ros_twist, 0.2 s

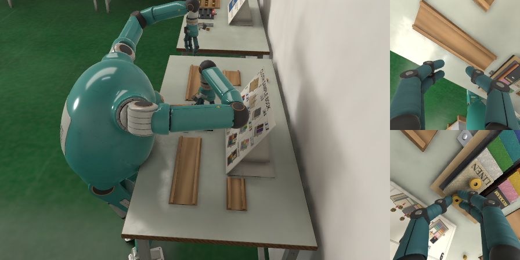R 392 4 911, 1 1 -100, -42 91 0, 9, tips 0 -13 145, 12 12 145, -12 14 146. L 450 380 1042, -1 0 -100, 13 -99 0, 40, tips 0 29 145, 12 -28 146, -12 -28 146. Base. Camera -58 -1113 1813, 26 72 -64, 94 -33 1

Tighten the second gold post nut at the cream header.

right_twist: {linear: {x: -0.004, y: 0.002, z: -0.005}, angular: {x: 0.00, y: 0.00, z: -1.90}}
right_gripper: {position: 0.000}
right_thumb: {thumb_x: 0.000, thumb_y: 0.000, thumb_z: 0.000}
right_index: {index_x: 0.000, index_y: 0.000, index_z: 0.000}
right_middle: {middle_x: 0.000, middle_y: 0.000, middle_z: 0.000}
left_twist: {linear: {x: 0.000, y: 0.000, z: 0.000}, angular: {x: 0.00, y: 0.00, z: 0.00}}
left_gripper: {position: 0.040}
left_thumb: {thumb_x: 0.000, thumb_y: 0.000, thumb_z: 0.000}
left_index: {index_x: 0.000, index_y: 0.000, index_z: 0.000}
left_middle: {middle_x: 0.000, middle_y: 0.000, middle_z: 0.000}
cmd_vel: {linear: {x: 0.000, y: 0.000}, angular: {z: 0.00}}
